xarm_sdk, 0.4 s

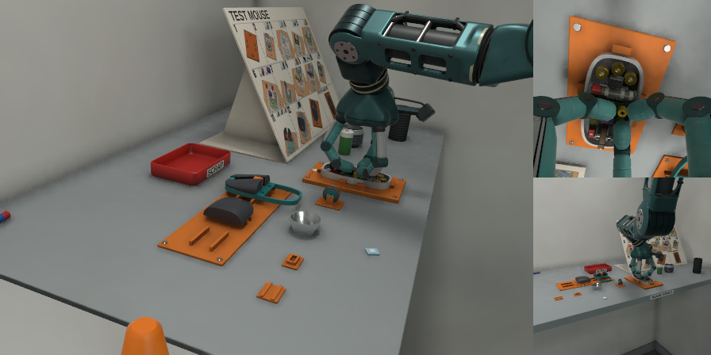R 238 -342 23, 0 0 -100, 84 54 0, 14, tips 0 -16 136, 13 8 136, -13 7 135. Base. Camera 633 317 307, -31 -87 -38, -95 30 8
arm.set_servo_cartesian([238.0, -341.7, 22.8, 179.8, 0.1, 122.4])
arm.set_gripper_position(81)
arm.move_thumb(0.0, -16.2, 136.1)
arm.move_index(13.1, 7.5, 135.6)
arm.move_middle(-12.7, 7.4, 135.5)
base.move(0.0, 0.0, 0.0)

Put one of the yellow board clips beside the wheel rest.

arm.set_servo_cartesian([239.0, -341.8, 21.3, 179.8, 0.1, 122.4])
arm.set_gripper_position(47)
arm.move_thumb(0.0, -11.6, 136.6)
arm.move_index(10.5, 6.3, 136.4)
arm.move_middle(-10.4, 6.3, 136.3)
